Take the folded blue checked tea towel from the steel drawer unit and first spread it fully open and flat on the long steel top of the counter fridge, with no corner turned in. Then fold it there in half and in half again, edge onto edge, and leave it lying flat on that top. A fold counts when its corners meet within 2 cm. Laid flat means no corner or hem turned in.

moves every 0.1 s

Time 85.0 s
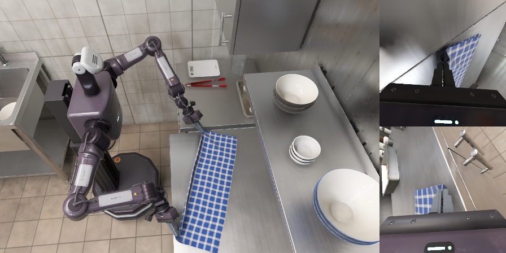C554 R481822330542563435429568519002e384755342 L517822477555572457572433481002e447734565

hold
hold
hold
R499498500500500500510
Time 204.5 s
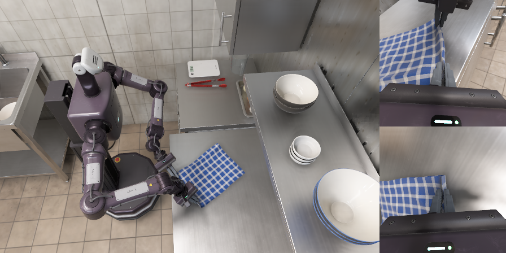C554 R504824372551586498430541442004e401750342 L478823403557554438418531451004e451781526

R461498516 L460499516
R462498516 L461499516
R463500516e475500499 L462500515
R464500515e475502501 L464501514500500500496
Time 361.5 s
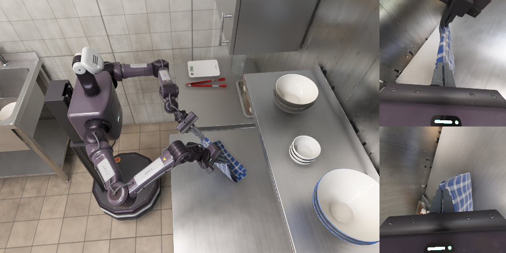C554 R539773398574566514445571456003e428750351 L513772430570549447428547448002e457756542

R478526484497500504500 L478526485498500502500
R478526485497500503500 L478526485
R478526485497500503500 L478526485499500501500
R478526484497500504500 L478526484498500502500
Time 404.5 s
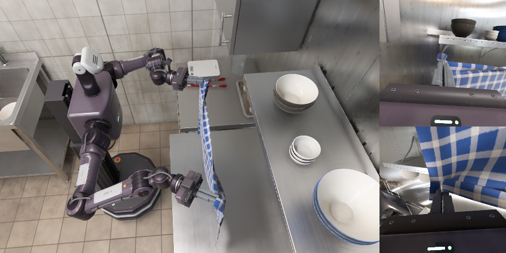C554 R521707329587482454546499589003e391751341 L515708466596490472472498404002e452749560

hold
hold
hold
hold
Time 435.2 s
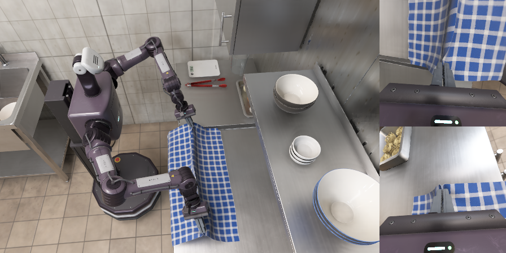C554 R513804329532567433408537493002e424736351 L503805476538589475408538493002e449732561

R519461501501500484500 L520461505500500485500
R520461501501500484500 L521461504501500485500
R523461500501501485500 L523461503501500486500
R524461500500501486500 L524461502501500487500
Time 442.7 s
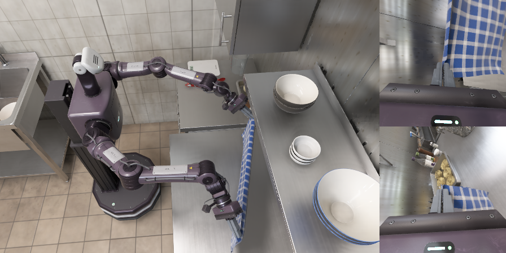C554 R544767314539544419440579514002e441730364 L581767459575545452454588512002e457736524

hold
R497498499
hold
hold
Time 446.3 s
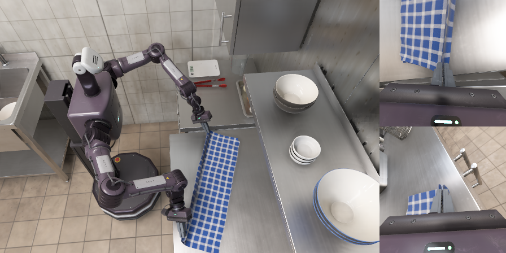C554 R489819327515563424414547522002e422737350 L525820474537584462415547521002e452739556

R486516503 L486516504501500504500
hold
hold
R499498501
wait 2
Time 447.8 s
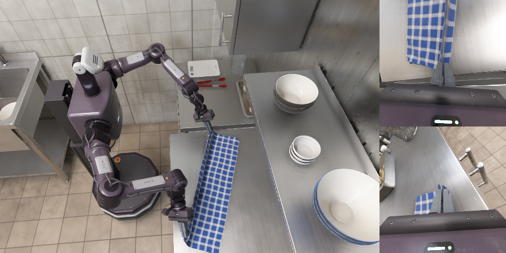C554 R491815327519562424417552521002e420737349 L528816473537585462414547522002e453736553

R519465494497500491500 L520466496499500497500
R518464495497500491500 L518465497499499496500
R515464496498500492500 L515464497500499496500
R513463497498500493500e501488503 L514462498500500497500
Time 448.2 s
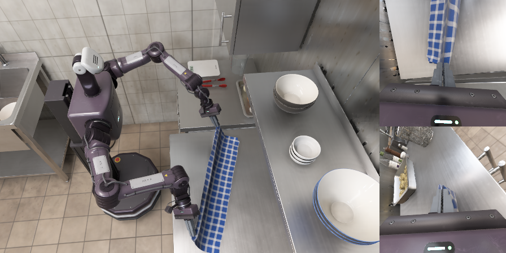C554 R500800324527556422425563519002e418736348 L537801471541583461417551521002e453731548

R512462497498501493500e503483505 L513462498500500497500
R513461497498501493500e503485505 L512463498499500497500
R512462497498500494500e503487505 L512462498499500497500
R512462497497500494500e501489504 L512462499499499497500
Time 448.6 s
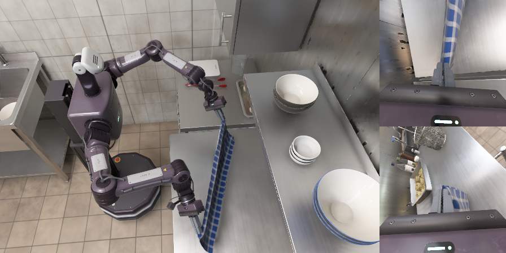C554 R507784322532551420432571518002e418730350 L544784469544581460419555521002e452724543

R511462497498500493500e502490504 L511462498499500497500
R511465498498501494500e504491505 L510465499499500497500
R506477499498501496500 L506478500
hold
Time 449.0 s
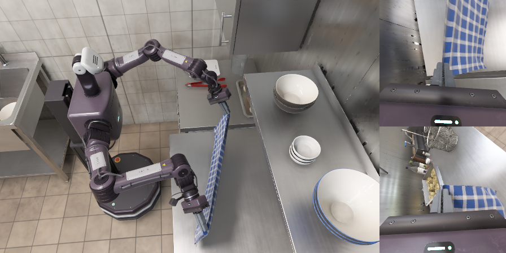C554 R512768321536546419439577516002e419726351 L549768468547578459421558520002e451720537

R499498500 L499499502500500499500
hold
hold
hold
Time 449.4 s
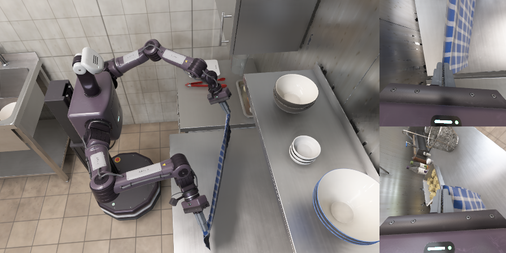C554 R512768321537545419439577516002e419727351 L549768468548578459421559520002e451720538

hold
hold
hold
hold
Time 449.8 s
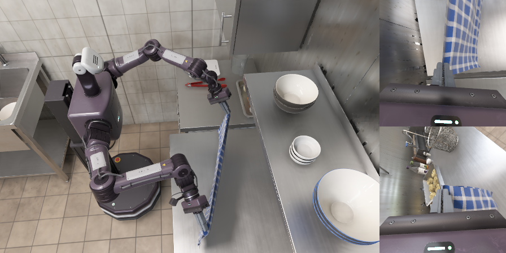C554 R512768321537545419439577516002e419727351 L549768468548578459422559520002e451720538

hold
hold
hold
hold
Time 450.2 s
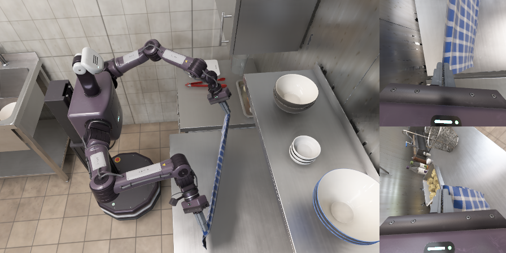C554 R512768321537545419439577516002e419727351 L549768468548578459421559520002e451720538

hold
hold
hold
hold
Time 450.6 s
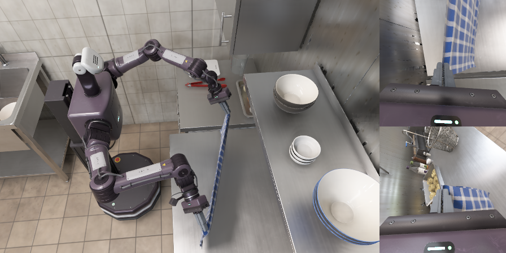C554 R512768321537545419439577516002e419727351 L549768468548578459421559520002e451720538

hold
hold
hold
hold
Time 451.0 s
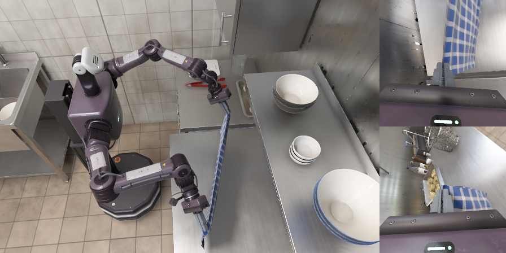C554 R512768321537545419439577516002e419727351 L549768468548578459421559520002e451720538

hold
hold
hold
hold
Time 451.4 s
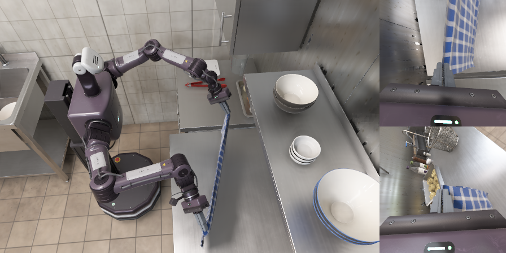C554 R512768321537545419439577516002e419727351 L549768468548578459421559520002e451720538

hold
hold
hold
hold
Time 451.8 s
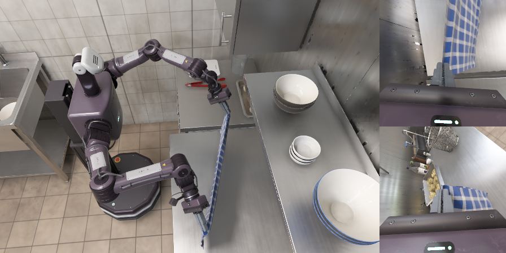C554 R512768321537545419439577516002e419727351 L549768468548578459421559520002e451720538

hold
hold
hold
hold
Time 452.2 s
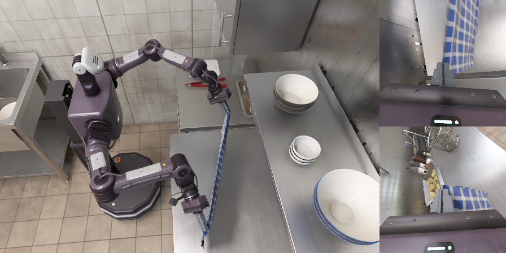C554 R512768321537545419439577516002e419727351 L549768468548578459421559520002e451720538

hold
hold
hold
R507512499500500501500 L507513499499500496500
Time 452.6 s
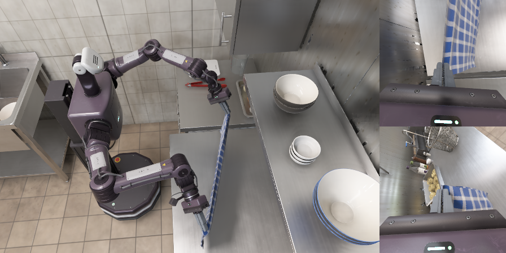C554 R512768321537545419439577516002e419727351 L549768468548578459421559520002e451720538

R515525497e518507506 L515526497498500492500
R523527495500500502500e523513507 L522529496498500491500
R526523493501500503500e526512510 L526524495497500490500
R525522493501500502500e526510512 L526522494497499490500
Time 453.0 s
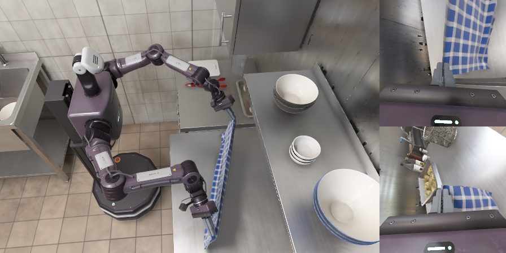C554 R520778319535547419436575516002e427730354 L557778466556571457428567518002e455729538

R523523494500500501500e525512513 L524523496498499490500
R521524495500500502500e525515514 L521525496498500490500
R520527496 L520528496497500491500
R519529496500499501500 L520528497498499491500
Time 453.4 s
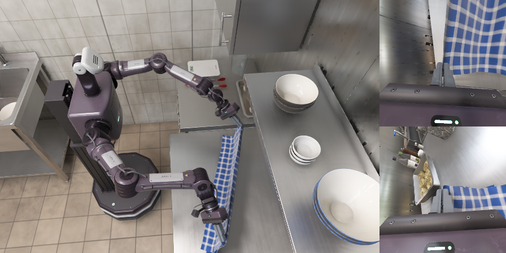C554 R532791316533549419434573518002e437736359 L569791462566560454440578515002e457740533

R518527496500499501500 L517527497499499492500
R510515498 L509516498499500495500
R501503500
R497498501500500500500
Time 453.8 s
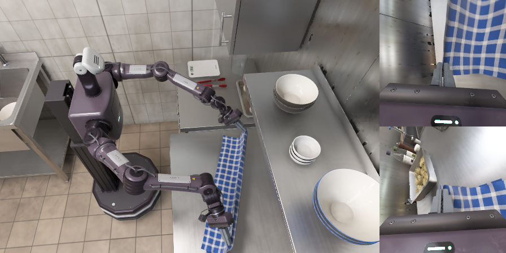C554 R538799314533550420433572517002e442739363 L575800461570554453445582514002e458747528

L497497503500499499500
hold
R499499500
hold
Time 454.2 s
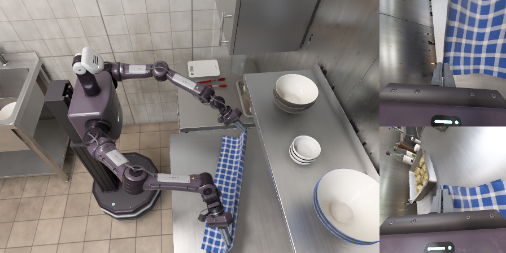C554 R538799314533550420433572517002e442739363 L575799461570554454446583514002e458747528

hold
hold
hold
hold
R502484500 L501484501
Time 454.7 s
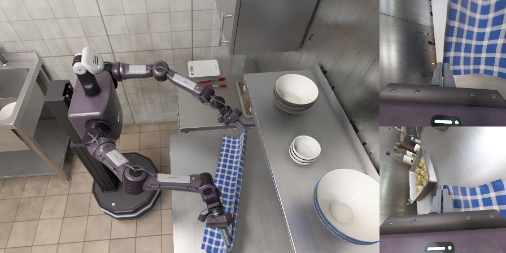C554 R538798314533550420432572517002e442739363 L575799461570554454445583514002e458747528

R505468499 L504468500
R504461499 L504462500
R504462499 L503463500
R504463499499500499500 L503463501499500500500
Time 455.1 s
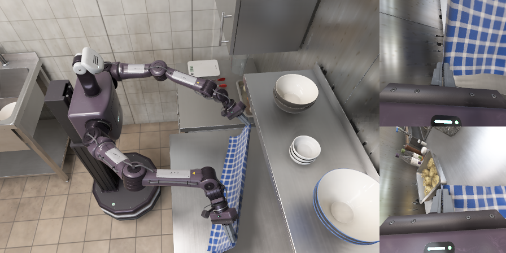C554 R541782314533550420433572517002e443735365 L578782460570554453446583514002e457741523

R504464499499500498500e506488510 L503464501
R504464499499501497500 L503466501e495500465
R503465499 L501467502501499500500e493505463
R501478500 L498477501e495508475
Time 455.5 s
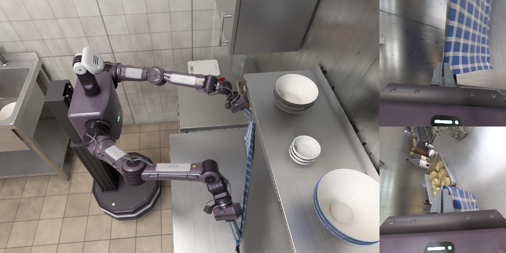C554 R544767313534549420435574517002e444729368 L581768460570554453445582514002e455740510

L496489501e498506491
R498498501499500499500 Le500504499
hold
L494500504
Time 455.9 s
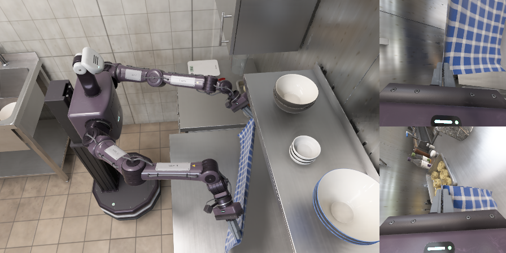C554 R544767313534548419435574517002e444728368 L581767459570554454445582514002e455741508

R497499500500500500500
L494499504500500499500
hold
hold
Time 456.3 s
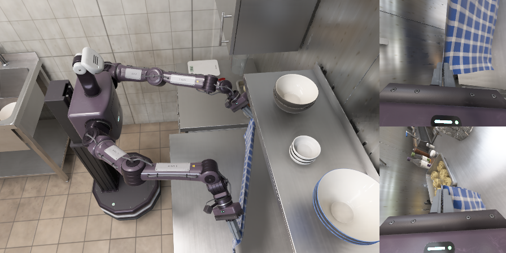C554 R543767313534548419435574517002e443728367 L581767460570554454445583514002e455740509

hold
R498498501
hold
hold
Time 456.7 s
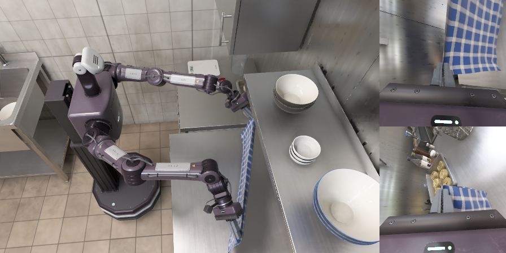C554 R543767313534548419435574517002e444728368 L581767460570554454445583514002e455740509

hold
hold
hold
hold
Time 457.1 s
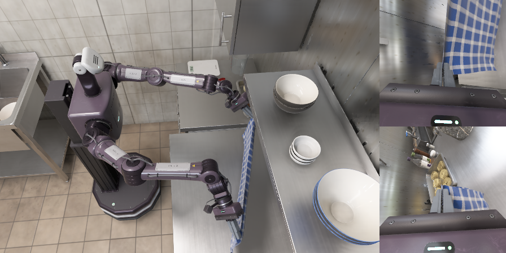C554 R543767313534548419435574517002e444728368 L581767460570554454446583514002e455740509

hold
hold
hold
hold
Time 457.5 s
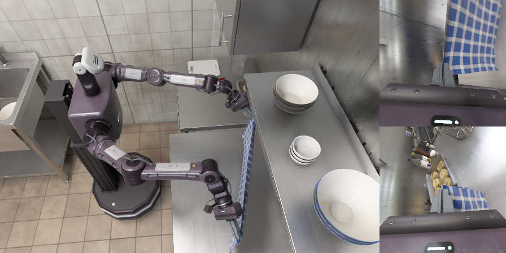C554 R543767313534548419435574517002e444728368 L581767460570554454446583514002e455740509

hold
hold
hold
hold
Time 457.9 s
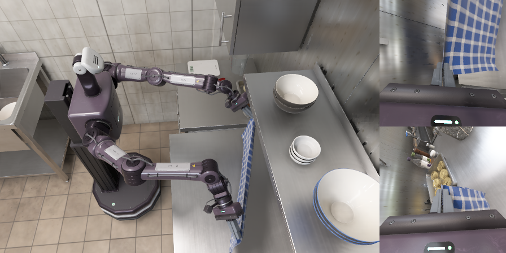C554 R543767313534548419435574517002e444728368 L581767460570554454446583514002e455740509

hold
hold
hold
hold
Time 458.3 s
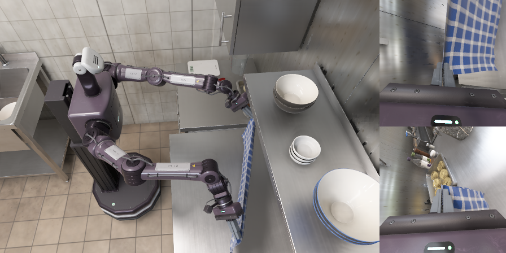C554 R543767313534548419435574517002e444728368 L581767460570554454446583514002e455740509

hold
hold
hold
hold
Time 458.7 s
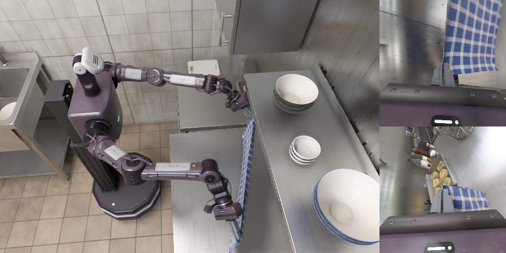C554 R543767313534548419435574517002e444728368 L581767460570554454446583514002e455740509

hold
hold
hold
R497500501 L494501504
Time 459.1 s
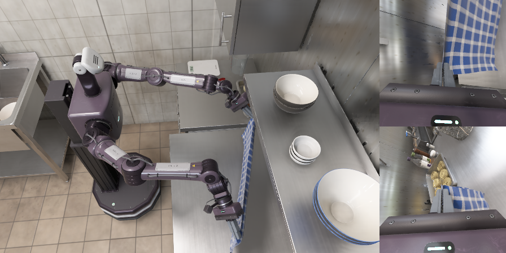C554 R543767313534548419435574517002e444728368 L581767460570554454446583514002e455740509

R493504502 L491507506500499501500
R489507503500500501500 L486508506501499501500
R487509504 L481508505501500501500
R484511505500500501500 L479511506501500501500
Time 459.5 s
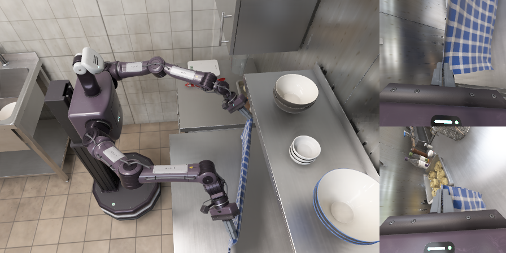C554 R539771314534549420434573516002e441729365 L576771461570555454444582514002e456734521

R481513506500500502500 L478515507501500502500
R478514506501501503500 L475514507500500503500
R474514507501501503500 L472514508500500503500e499501529
R470513508501501503500 L469514509501500504500
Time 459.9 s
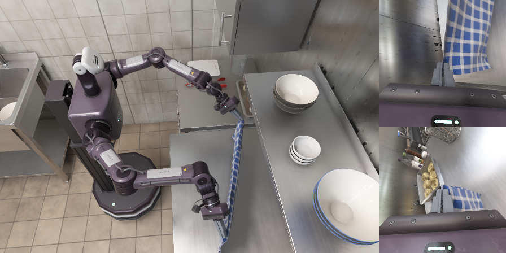C554 R530778317532551420431570517002e435731359 L566778464567558455441579515002e456731537

R467513509501501503500 L466515510501500505500
R467515509501500504500 L466516509501500505500
R467519508501500505500 L468519509501500505500
R469522508501501505500e490503494 L470523509502500506500
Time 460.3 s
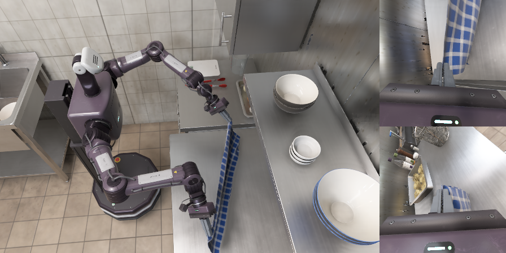C554 R516785320529554421427566519002e427734353 L552786467563564456435575516002e453730549

R471524508501501505500e493494498 L471525508502500507500
R472524507501500505500e495492499 L473526508502500507500
R473525507501500505500e497494500 L474526508502500507500
R474527507502500506500e499498500 L474527507502500508500
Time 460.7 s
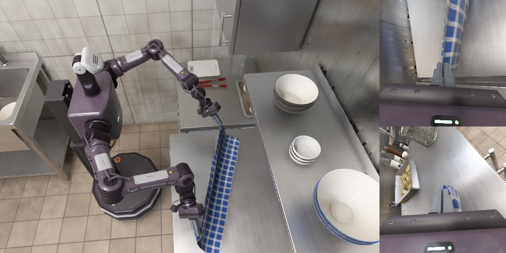C554 R505795323525557422423561519002e423732351 L541796470557571457429568518002e451732554

R476528507502500506500e501502500 L476529507502500508500
R477529506502501506500e502504500 L477529506502500508500
R477530506502501506500e503506500 L477530506502500509500
R477530506501500506500e503506500 L478530507502500510500
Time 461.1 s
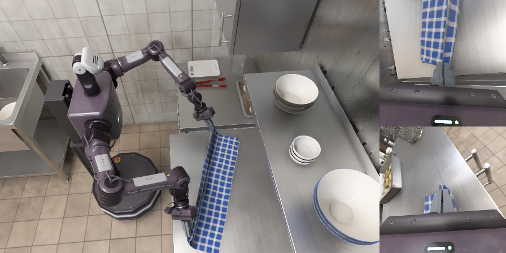C554 R494811326519561423417552521002e422734350 L530811472545580460419556520002e451735556

R477529506501500506500 L477530506502500510500
R478529506502500507500 L478529506502500509500
R480526505502500506500e503513499 L480527506502500508500
R488515504501500503500 L488515504502500505500
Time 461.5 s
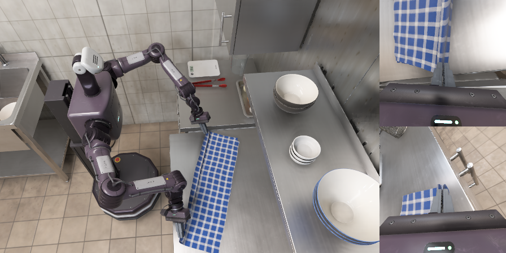C554 R486823328513564425413544522002e422738349 L522824475534586462413544521002e452739557

hold
R499498501
hold
hold
L499500501
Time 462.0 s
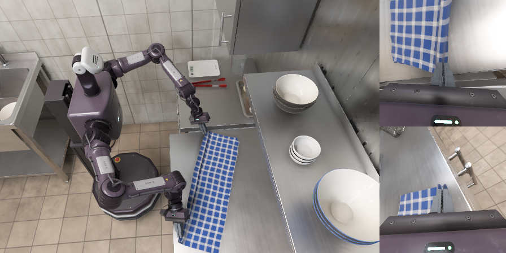C554 R485823328513565425413544522002e422739349 L521824475534587463413543522002e452739556

R499499500500500500510 L499500501500500500506
R499499500500500500506
R498498501500500501510 L499499501500500500510
R498498501
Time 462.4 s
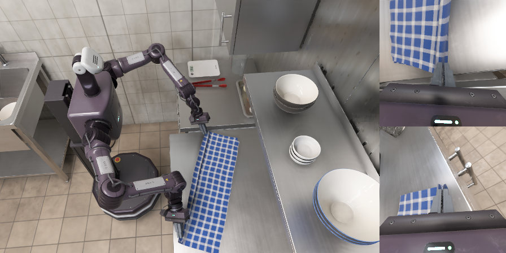C554 R485823328513565425413543522005e422739349 L521824475534587463413543522009e452739556

hold
hold
R499499501500500499506 L498499501500500499506
hold
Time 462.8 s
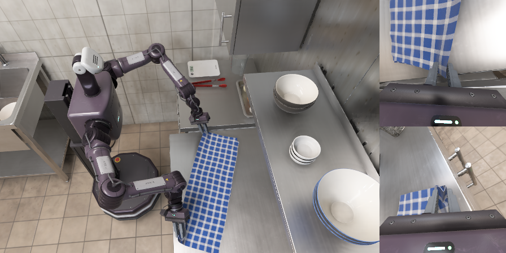C554 R485823328513565425413544522018e422739349 L521824475534587463413544522018e452739556

R499499501500500500507 L499499501500500500507
hold
R499498501501500500500 L499498500
R499494501506498501500 L499494501
